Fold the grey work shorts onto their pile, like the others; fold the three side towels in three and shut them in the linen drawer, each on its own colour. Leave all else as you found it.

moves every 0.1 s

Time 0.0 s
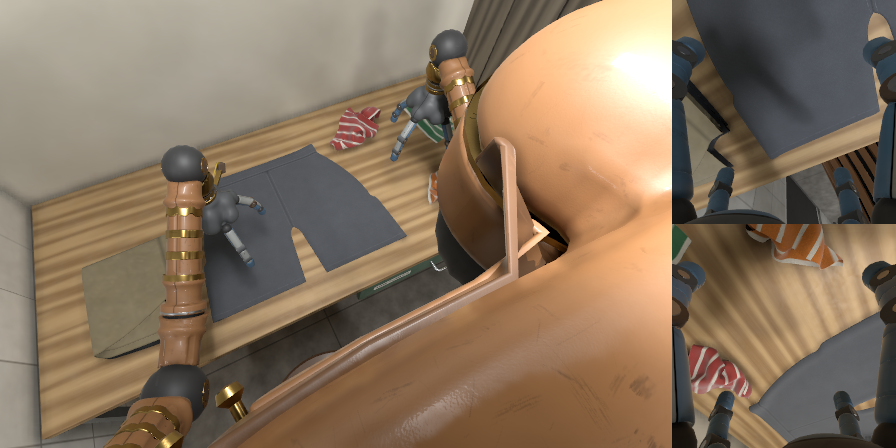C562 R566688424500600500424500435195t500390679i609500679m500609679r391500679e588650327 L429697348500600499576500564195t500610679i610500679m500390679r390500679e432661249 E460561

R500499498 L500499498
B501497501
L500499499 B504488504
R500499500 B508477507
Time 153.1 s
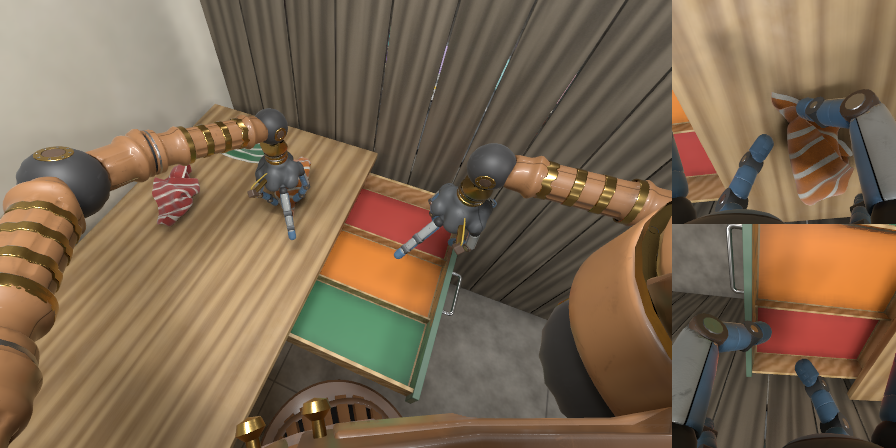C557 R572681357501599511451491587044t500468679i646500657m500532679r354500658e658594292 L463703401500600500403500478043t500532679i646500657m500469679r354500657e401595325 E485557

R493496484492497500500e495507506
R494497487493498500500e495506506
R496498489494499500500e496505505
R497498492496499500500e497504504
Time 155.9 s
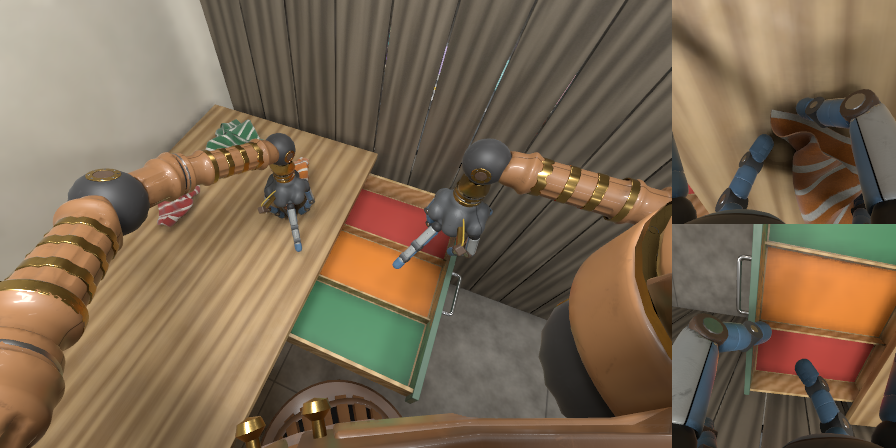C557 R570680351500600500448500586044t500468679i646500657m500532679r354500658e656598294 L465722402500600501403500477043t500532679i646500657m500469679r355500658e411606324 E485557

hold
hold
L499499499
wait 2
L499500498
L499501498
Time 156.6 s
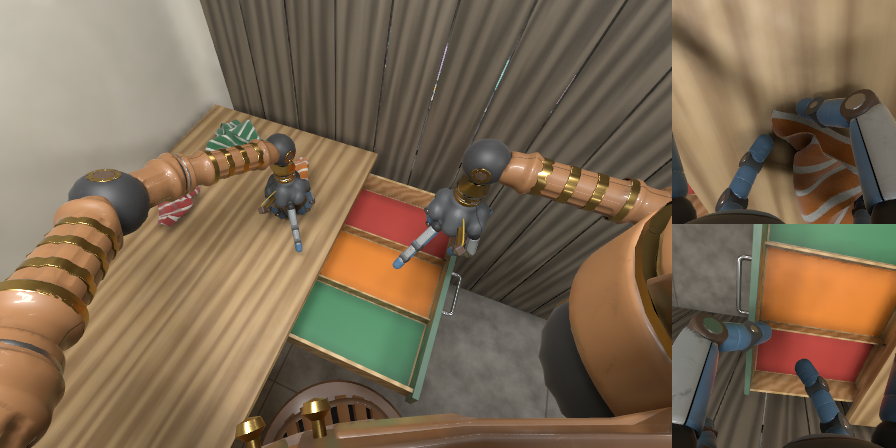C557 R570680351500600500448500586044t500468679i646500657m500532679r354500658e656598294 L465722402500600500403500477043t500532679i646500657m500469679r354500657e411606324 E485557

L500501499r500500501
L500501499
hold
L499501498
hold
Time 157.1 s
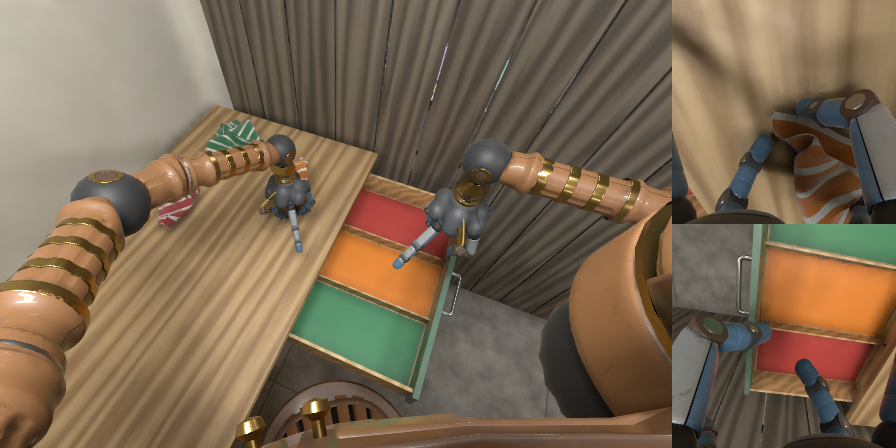C557 R570680351500600500448500586044t500468679i646500657m500532679r354500658e656598294 L466723402500600501403500477043t500532679i646500657m500469679r354500657e412607324 E485557

hold
hold
Lr501500501
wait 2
Lt500495500m500504500
hold
Lt500495500m500505500
Lt500495500m500505500
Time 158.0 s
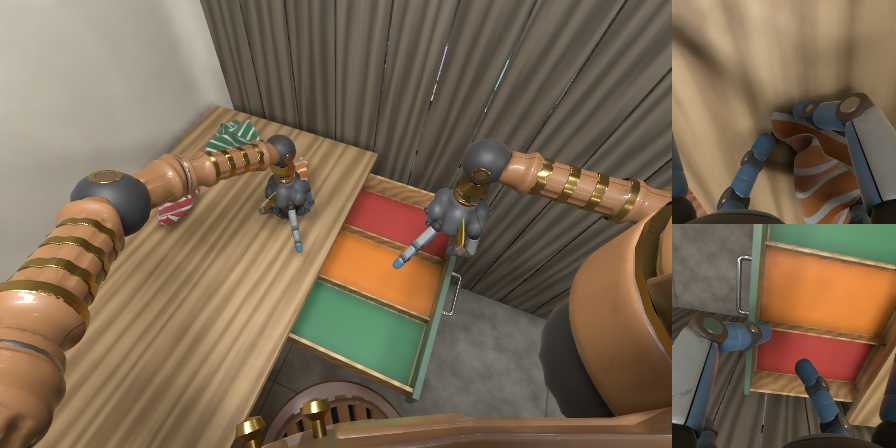C557 R570680351500600500448500586044t500468679i646500657m500532679r354500658e656598294 L466723402500600501403500477035t500527679i646500657m500472679r354500658e412607324 E485557

Lt500495500m500505500
Lt500495500m500505500
Lt500495500m500505500
Lt500495500m500505500
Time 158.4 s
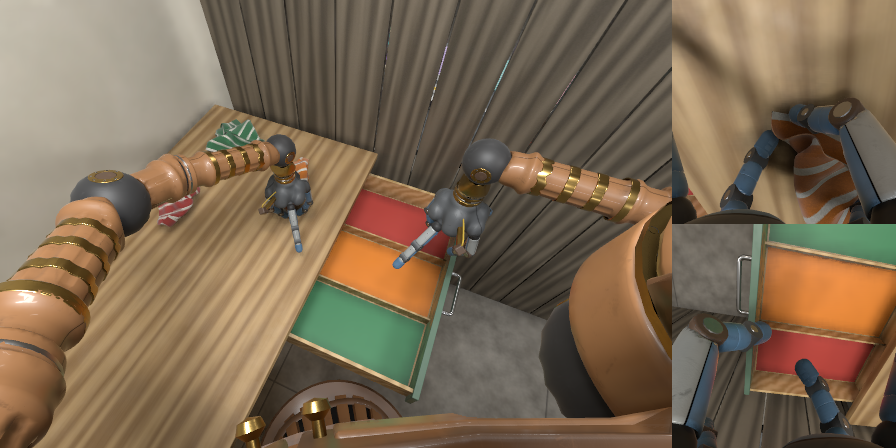C557 R570680351500600500448500586044t500468679i646500657m500532679r354500658e656598294 L465723402500600501403500477023t500521679i646500657m500478679r354500658e412607324 E485557

Lt500495500m500505500
Lt500495500m500505500
Lt500495500m500505500
Lt500495500m500505500
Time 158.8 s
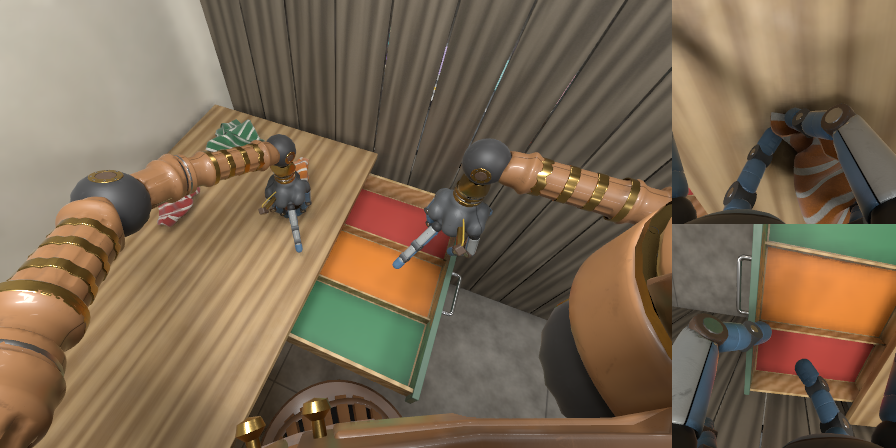C557 R570680351500600500448500586044t500468679i646500657m500532679r354500658e656598294 L466723402500600501403500477011t500514679i646500657m500484679r354500658e412607324 E485557

Lt500495500m500505500
Lt500495500m500505500
Lt500495500m500505500
Lt500495500m500505500
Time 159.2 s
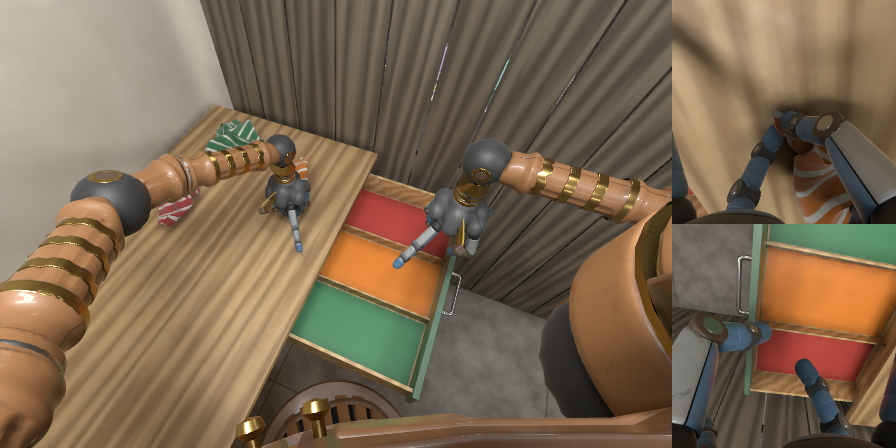C557 R570680351500600500448500586044t500468679i646500657m500532679r354500658e656598294 L466723402500600501403500477001t500509680i646500657m500489679r354500658e412607324 E485557

Lt500493501m500507501
Lt500495497i499500501m500506497
Lt500489495i495500504m500514493r503500503
Lt500486493i493500506m500518491r508500507
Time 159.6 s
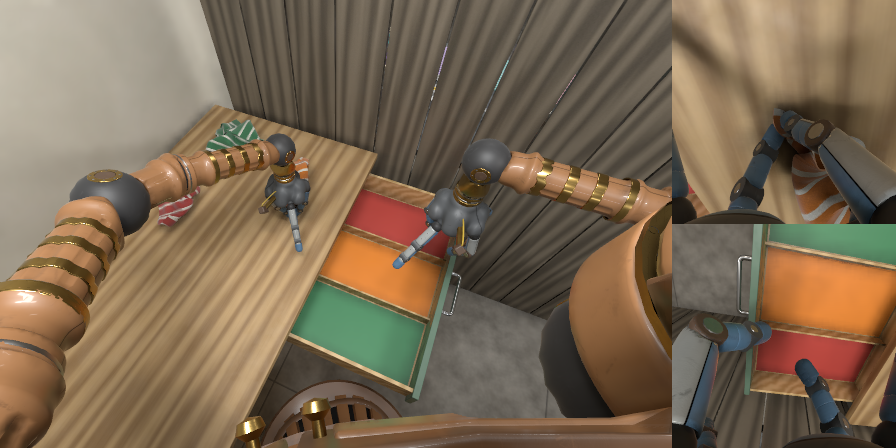C557 R570680351500600500448500586044t500468679i646500657m500532679r354500658e656598294 L466722402500600501403500477000t500508681i645500659m500489681r355500658e412607324 E485557

Li492500506m500517492r509500508
Li492500506r509500507
Li492500506r509500507
Li492500505m500517491r508500506
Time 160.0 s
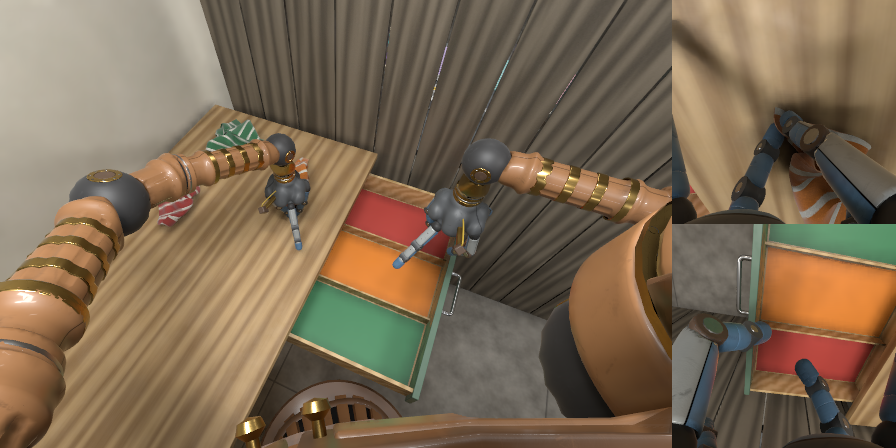C557 R569680351500600500448500586044t500468679i646500657m500532679r354500658e656598294 L466722402500600501403500477000t500507682i635500666m500490682r365500666e412606324 E485557

Li492500505r507500505
Li492500505r504500503
Li492500505
Li491500505
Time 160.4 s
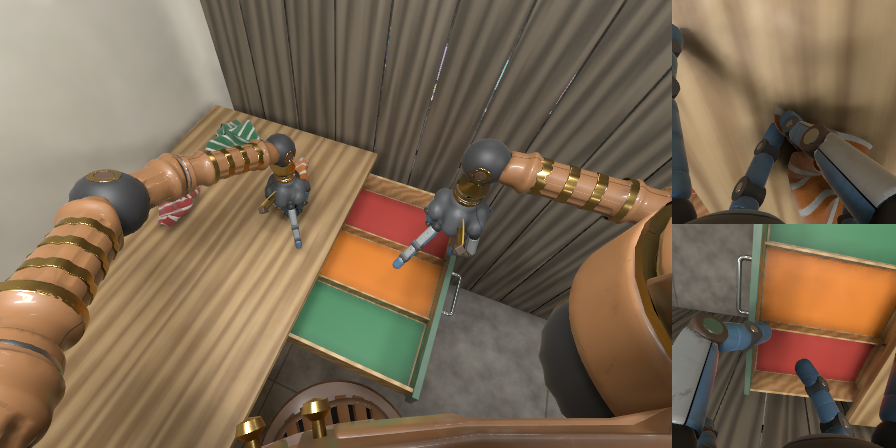C557 R569680352500600500448500586044t500468679i646500657m500532679r354500658e656598294 L466722402500600501403500477000t500508682i625500673m500490682r368500669e411606324 E485557

Li493500504
Li495500502r502500501
L499501498t500482490i498500500m500522487r501500500
L499495498t500476486i501500499m500531480
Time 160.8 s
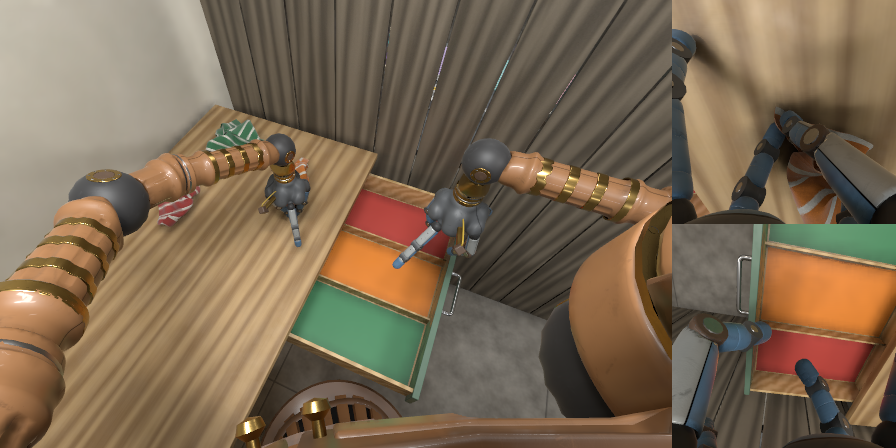C557 R569680351500600500448500586044t500468679i646500657m500532679r354500658e656598294 L466722402500600501403500477000t500507682i617500676m500490682r372501671e411606324 E485557

L499486499t500475485i501500500m500533478
L498476500500499500500i499500501r497499498
L498470500500498500500t500473484
L495469499499497499500i498500501e492483504
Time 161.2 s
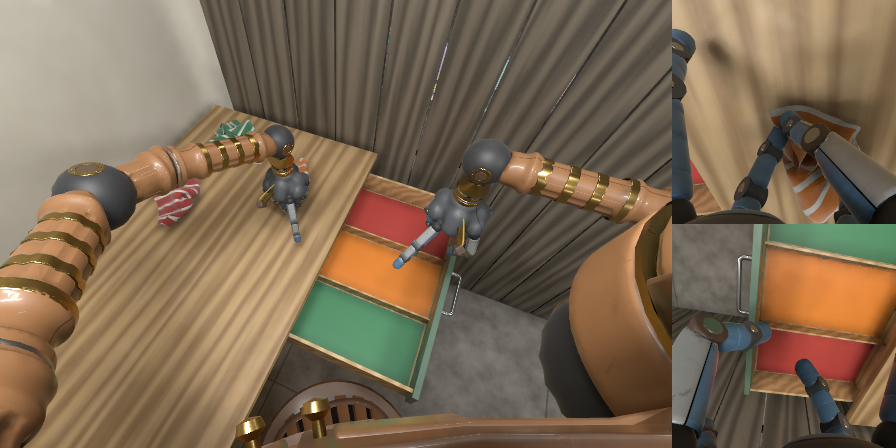C557 R569680351500600500448500586044t500468679i646500657m500532679r354500658e656598294 L465713402500600501403500476000t500508683i617500676m496493681r375500674e407602324 E485557

L494467499499496499500
L494466498499496500500i499500500
L493466497499497500500i499500500r497500498
L493467495500497500500
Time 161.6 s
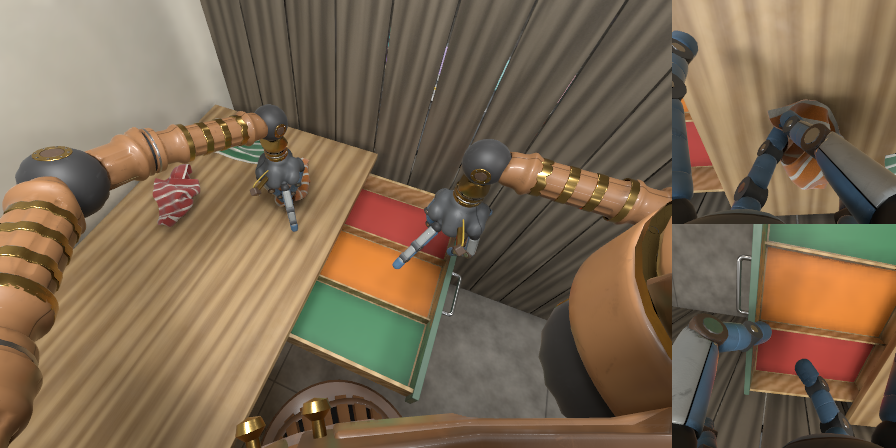C557 R570680351500600500448500586044t500468679i646500657m500532679r354500658e656598294 L463699402500600501404500471000t500508683i616500677m496493681r374500673e400594325 E485557

L493468494500496500500e488483500
L493468494499496500500e490482501
L492468494499495500500e490483500
L494468491499493499500e489485498
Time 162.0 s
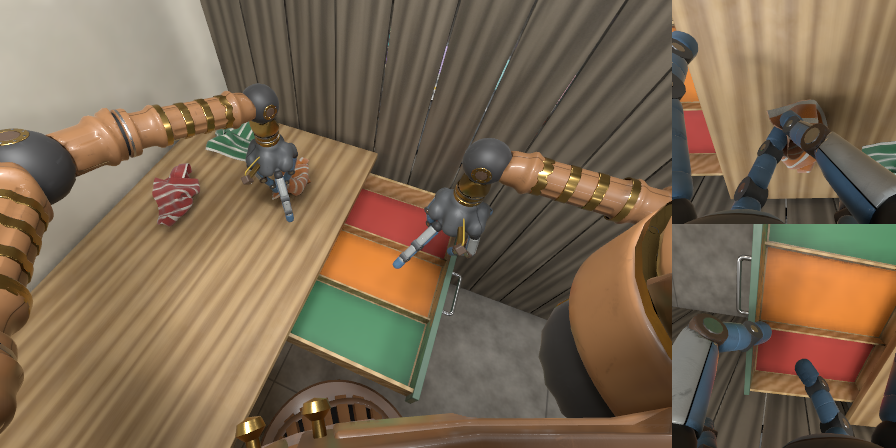C557 R570680351500600500448500586044t500468679i646500657m500532679r354500658e656598294 L460684399500600501407500464000t500508683i616500677m496493681r374500673e393585324 E485557

L494469488499491500500e488485497
L494471486499491500500e487486496
L493472484499491500500e486487494
L491471483500491500500e485486493
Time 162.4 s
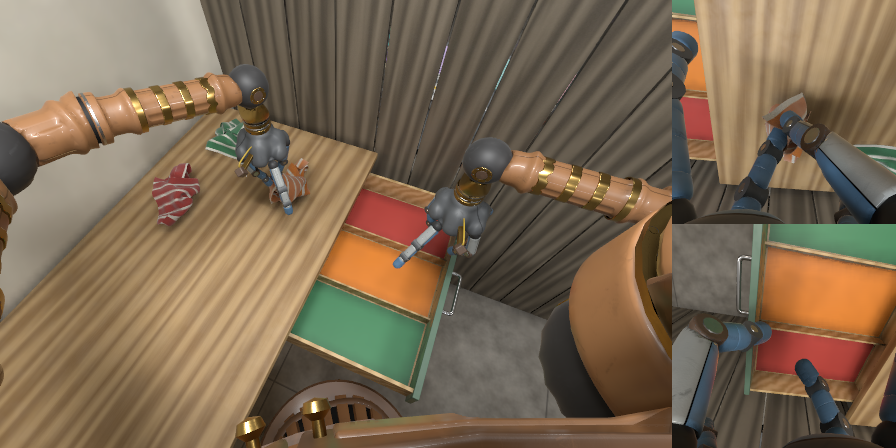C558 R570680351500600500448500586044t500468679i646500657m500532679r354500658e656598294 L457671394500600501413500451000t500508682i616500677m496493681r374500673e385578321 E485557

L490474481500491500500e484487492
L491477479499491500500e485489492
L492478478499492499500e484490491
L490477478499492499500
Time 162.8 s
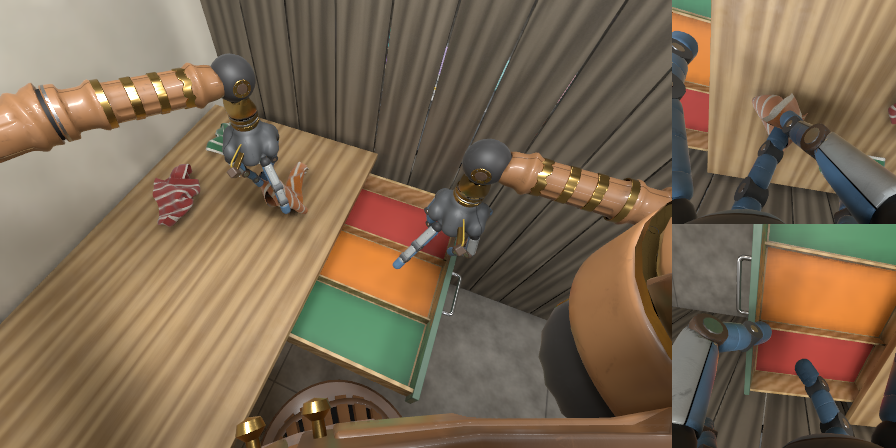C557 R570680351500600500448500586044t500468679i646500657m500532679r354500658e656598294 L454660385500600501420501440000t500508682i616500677m496493681r374500673e376572316 E485557

L489478477499492500500
L489479476499493500500
L490481477499493500500
L491485481499494500500
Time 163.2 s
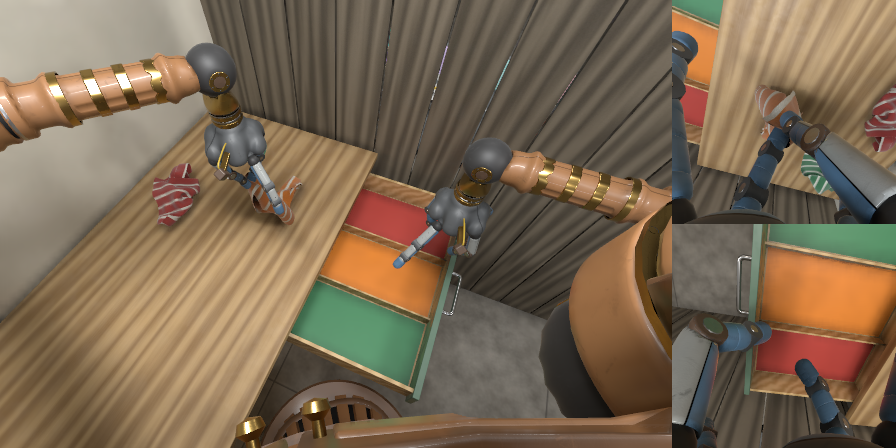C557 R570679351500600500448500586044t500468679i646500657m500532679r354500658e656598294 L449651375500600501428501431000t500508682i616500677m495493680r374500673e368567310 E485557

L493491486499496500500e493494494
L497496493e499495499
hold
L499500499
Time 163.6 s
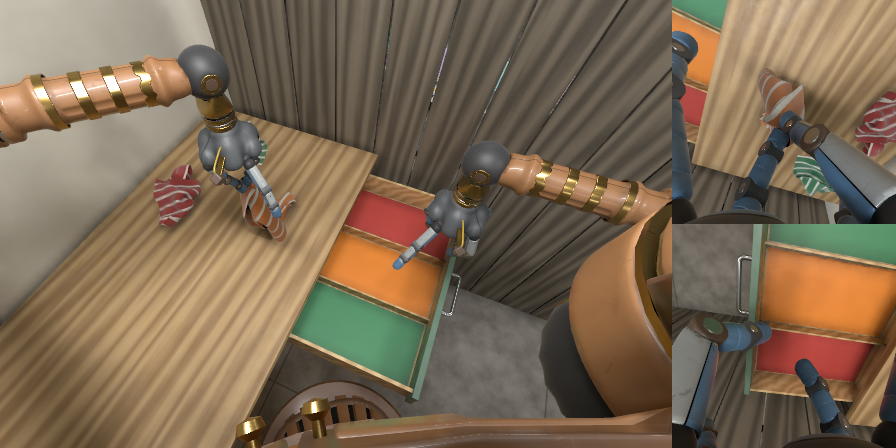C557 R570681352500600500449500586044t500468679i646500657m500532679r354500658e656598294 L448650372500600500430500428000t500508682i616500677m495493680r374500673e366566309 E485557

hold
hold
hold
hold
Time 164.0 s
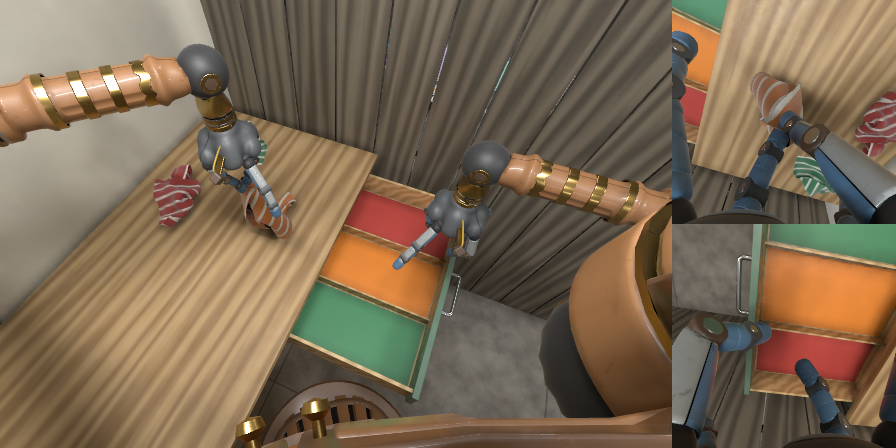C557 R570681351500600500448500586044t500468679i646500657m500532679r354500658e656598294 L448650372500600500430500428000t500508682i616500677m495493680r374500673e366566308 E485557

L499499498
hold
hold
hold
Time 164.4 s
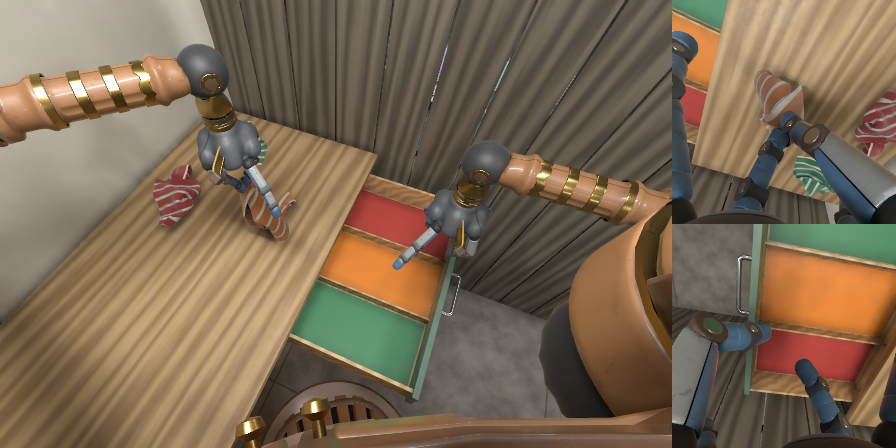C557 R570681351500600500448500586044t500468679i646500657m500532679r354500658e656598294 L448650372500600500430500428000t500508682i616500677m495493680r374500673e366566308 E485557

hold
hold
R499498499 L499498498
R500493499e499494503 L499493498e501495501
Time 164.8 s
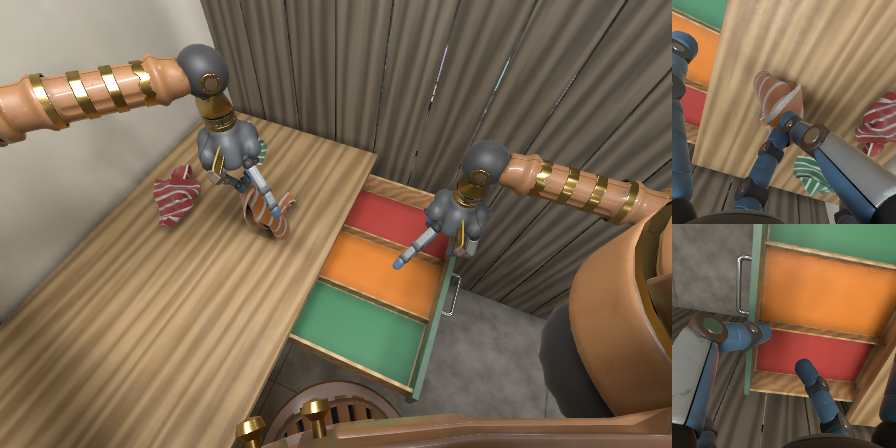C557 R570681351500600500448500586044t500468679i646500657m500532679r354500658e656598294 L448650372500600500430500428000t500508682i616500677m495493680r374500673e366566308 E485557

R500486498e499487503 L499487499e501488501
R499480498e499483503 L499480499e501484501
R499477499e499482503 L499477498e501482501
R499478499e498482503 L499479498e501482501
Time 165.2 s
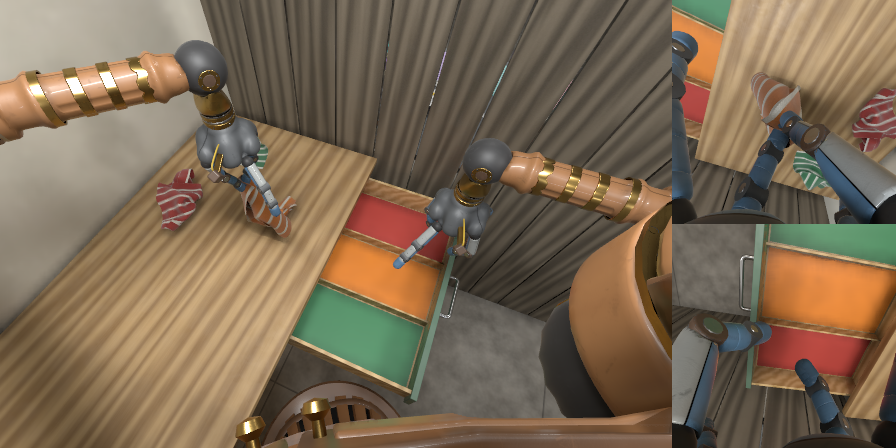C557 R570679351500600500448500586044t500468679i646500657m500532679r354500658e657597294 L447648372500600500430500428000t500508682i616500677m495493680r374500673e366565308 E485557

R499479499e498481503 L499479499e502482502
R500480499e499480503 L499480499e502481502
R500482499e499482503 L500481499e502483501
R499481498e498483503 L500481498e501484501
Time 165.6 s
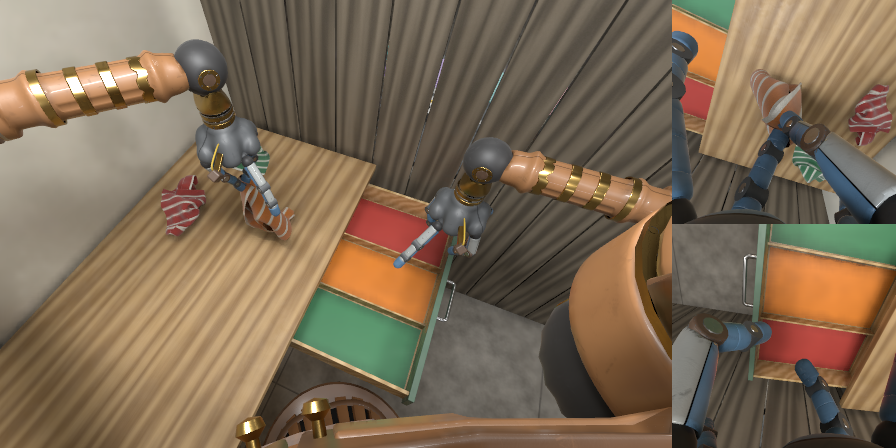C557 R570679351500600500448500586044t500468679i646500657m500532679r354500658e657597294 L448648372500600500430500428000t500508682i616500677m495493680r374500673e366565308 E485557

R499480498e498482503 L499480498e501482501
R499480499e498482503 L499480498e501482501
R499481499e498482503 L499481498e502482501
R499479499e499480503 L499480499e502481501
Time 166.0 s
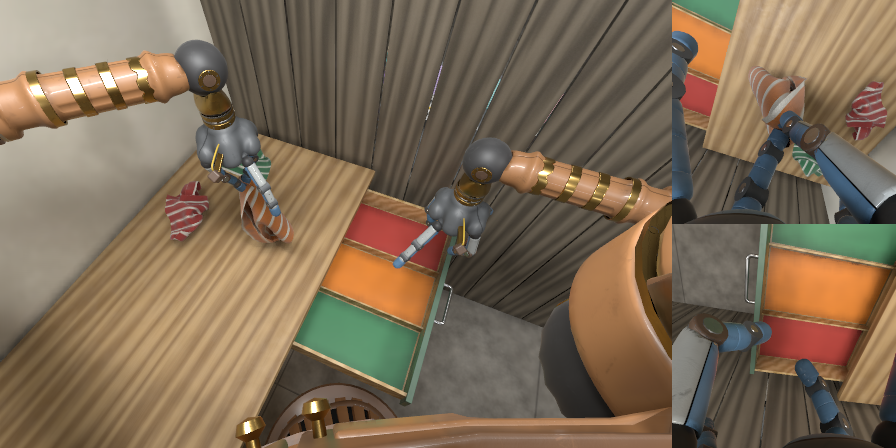C557 R570680351500600500448500586044t500468679i646500657m500532679r354500658e656598294 L448648372500600500430500428000t500508682i616500677m495493680r374500673e366566308 E485557

R500479498e499480503 L499479499e502481501
R500480498e499482503 L499480498e501483501
R499483498e498485503 L499483498e501485501
R499488499e497487503 L499489498e502487502
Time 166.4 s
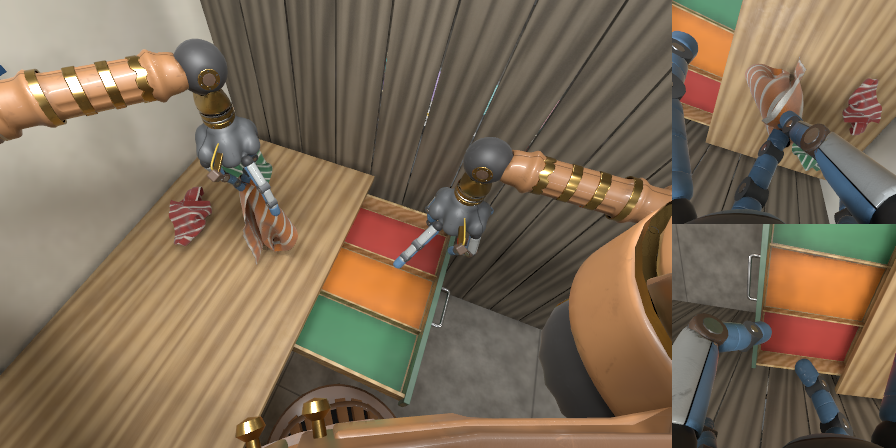C557 R570679351500600500448500586044t500468679i646500657m500532679r354500658e657597294 L447648372500600500430500428000t500508682i616500677m495493680r374500673e365565308 E485557

Re497493503 L499495498
hold
hold
hold
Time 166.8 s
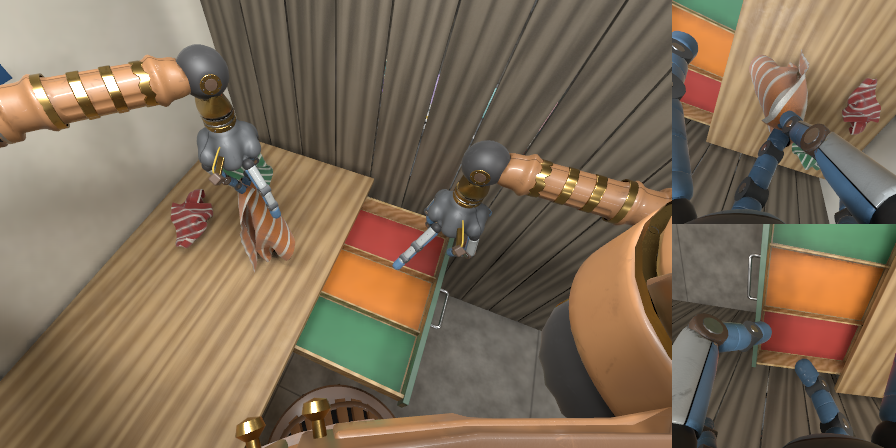C557 R570681351500600500448500586044t500468679i646500657m500532679r354500658e656598294 L447650372500600500430500428000t500508682i616500677m495493680r374500673e366566308 E485557

hold
hold
hold
L499499499
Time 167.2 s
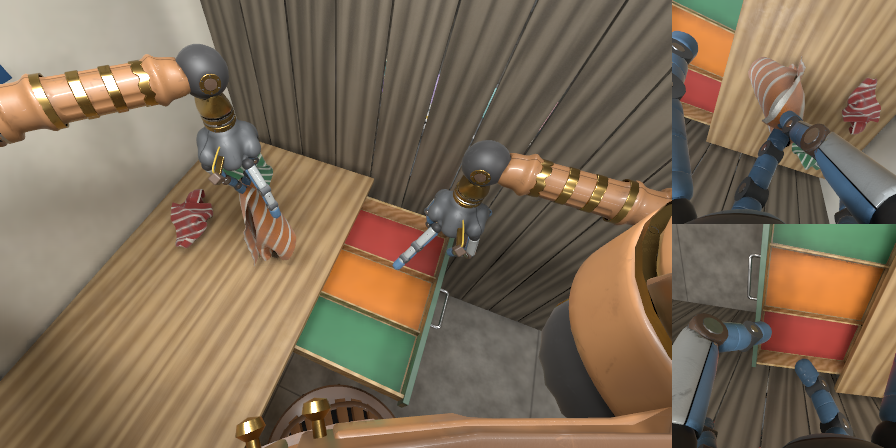C557 R570681351500600500448500586044t500468679i646500657m500532679r354500658e656598294 L447650372500600500430500428000t500508682i616500677m495493680r374500673e366566308 E485557

hold
hold
hold
hold
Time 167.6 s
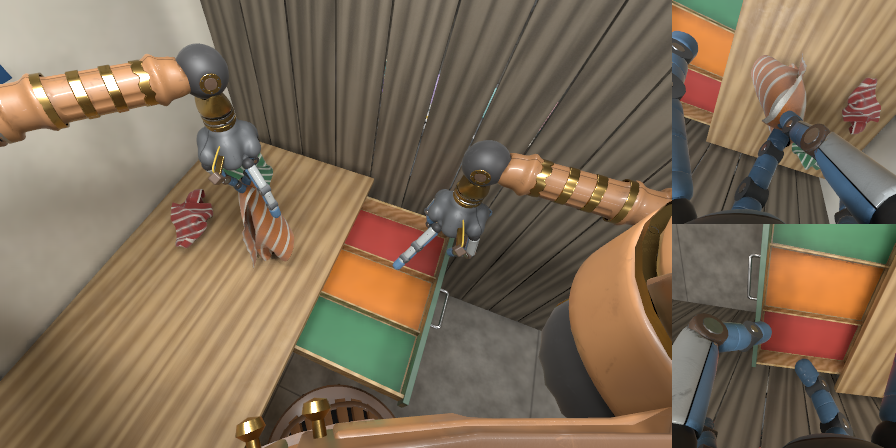C557 R570681351500600500448500586044t500468679i646500657m500532679r354500658e656598294 L447650372500600500430500428000t500508682i616500677m495493680r374500673e366566308 E485557

hold
hold
hold
hold
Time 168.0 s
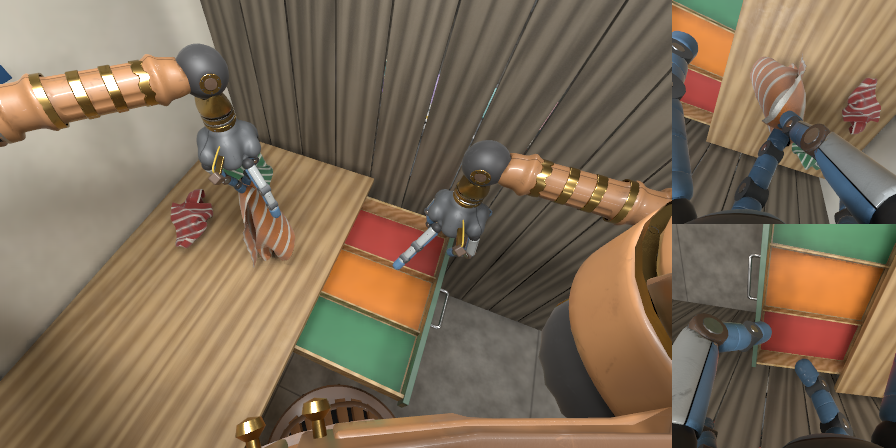C557 R570681351500600500448500586044t500468679i646500657m500532679r354500658e656598294 L447650372500600500430500428000t500508682i616500677m495493680r374500673e366566308 E485557

hold
hold
hold
hold
